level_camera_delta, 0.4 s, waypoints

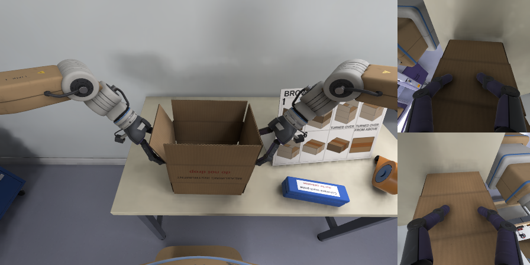R 169 475 312, -58 79 -17, 0 -21 -98, 55, tips 0 -36 146, 0 35 146. L -104 476 312, 59 79 -17, 0 22 98, 47, tips 0 34 145, 0 -30 146. Base. Head 0 50. Camera 636, 0 77 64, 100 0 0

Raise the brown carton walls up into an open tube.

R499500502500500501501t500500500i500502500 L506499502500500499506t500502500i500497501 B500500500
